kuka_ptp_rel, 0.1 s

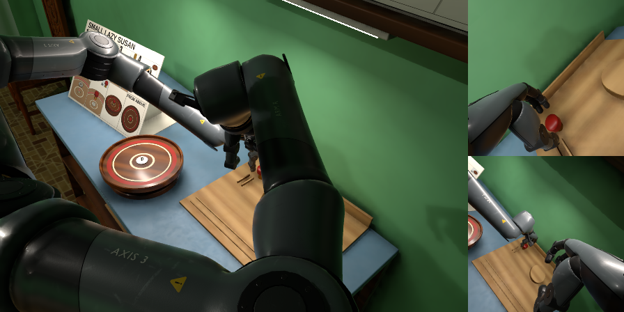R joints 75 84 -62 124 -101 62 -137, 479 -116 315, 0 0 -100, 94 34 0, 27, tips 17 17 108, 27 76 109, 6 44 75, -13 40 67. L joints 69 34 -92 74 41 -45 75, 695 46 64, 0 0 -100, -99 12 0, 51, tips 17 -13 124, 27 -81 124, 6 -81 124, -13 -40 66. Torso joints 760. Base. Camera 126 -526 776, 47 59 -65, 80 -60 4

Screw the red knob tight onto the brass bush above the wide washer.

R: PTP_REL {A1 0.04, A2 -0.03, A3 0.01, A4 0.04, A5 -0.03, A6 0.06, A7 0.07}
R: GRIP(27.1)
L: PTP_REL {A1 -0.49, A2 -0.36, A3 -0.06, A4 -0.58, A5 -0.52, A6 0.38, A7 0.18}
L: GRIP(51.1)
